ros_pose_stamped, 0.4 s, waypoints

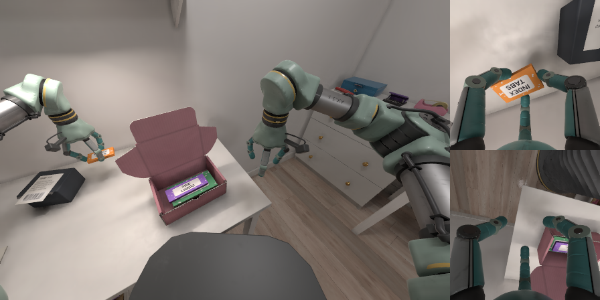R 448 -102 168, 0 0 -100, -26 97 0, 69, tips 0 -42 147, 37 21 147, -37 21 147. L 501 513 122, 1 0 -100, -57 82 -1, 52, tips 0 32 146, 30 -17 146, -31 -18 146. Base. Camera 110 6 518, 74 3 -67, 5 -100 0
right_pose: {position: {x: 0.4478, y: -0.1016, z: 0.1678}, orientation: {x: -0.129, y: 0.992, z: 0.001, w: 0.000}}
right_gripper: {position: 0.0692}
right_thumb: {thumb_x: 0.0000, thumb_y: -0.0424, thumb_z: 0.1470}
right_index: {index_x: 0.0367, index_y: 0.0214, index_z: 0.1467}
right_middle: {middle_x: -0.0372, middle_y: 0.0212, middle_z: 0.1467}
left_pose: {position: {x: 0.5006, y: 0.5134, z: 0.1223}, orientation: {x: -0.297, y: 0.955, z: -0.002, w: 0.003}}
left_gripper: {position: 0.0520}
left_thumb: {thumb_x: 0.0000, thumb_y: 0.0318, thumb_z: 0.1461}
left_index: {index_x: 0.0298, index_y: -0.0169, index_z: 0.1460}
left_middle: {middle_x: -0.0314, middle_y: -0.0176, middle_z: 0.1463}
base: {forward: 0.0000, left: 0.0000, turn_left: 0.000}

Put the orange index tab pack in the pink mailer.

right_pose: {position: {x: 0.4480, y: -0.1013, z: 0.1677}, orientation: {x: -0.129, y: 0.992, z: 0.001, w: 0.000}}
right_gripper: {position: 0.0693}
right_thumb: {thumb_x: 0.0000, thumb_y: -0.0423, thumb_z: 0.1471}
right_index: {index_x: 0.0370, index_y: 0.0215, index_z: 0.1468}
right_middle: {middle_x: -0.0371, middle_y: 0.0210, middle_z: 0.1468}
left_pose: {position: {x: 0.3582, y: 0.4093, z: 0.1597}, orientation: {x: -0.296, y: 0.955, z: -0.003, w: -0.001}}
left_gripper: {position: 0.0371}
left_thumb: {thumb_x: 0.0000, thumb_y: 0.0269, thumb_z: 0.1444}
left_index: {index_x: 0.0199, index_y: -0.0137, index_z: 0.1430}
left_middle: {middle_x: -0.0205, middle_y: -0.0147, middle_z: 0.1434}
